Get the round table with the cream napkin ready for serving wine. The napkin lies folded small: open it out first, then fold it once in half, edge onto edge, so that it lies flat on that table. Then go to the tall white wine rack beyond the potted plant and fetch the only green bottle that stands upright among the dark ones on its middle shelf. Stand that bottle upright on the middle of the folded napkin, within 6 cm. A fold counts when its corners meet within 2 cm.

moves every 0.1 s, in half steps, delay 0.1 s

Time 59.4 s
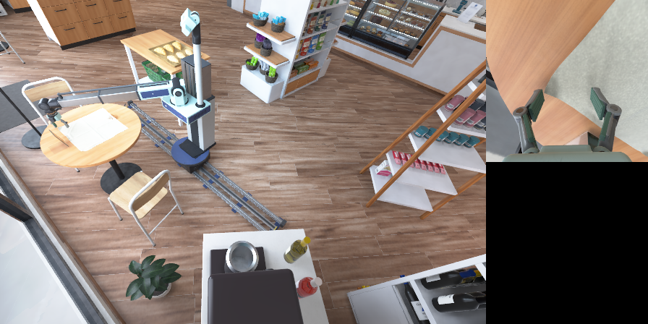C551 R157847589499600500600501508076e181789596

R554424469500458500500
R560436463500454500500
R563448455500454500500
R567460447500452500500
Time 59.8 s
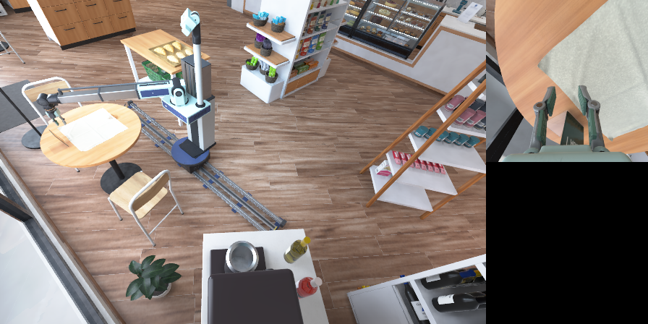C551 R166834584499600500595501531040e190777591

R569472441500454498500
R569478435500452498500
R569482431500454500500
R569482433500454500500
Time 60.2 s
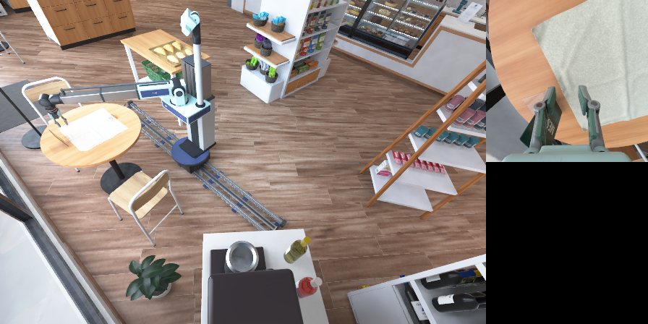C551 R177828574500600500583500556040e201772583

R567484437500456500500
R547490457500470498500
R524496476500484498500
hold
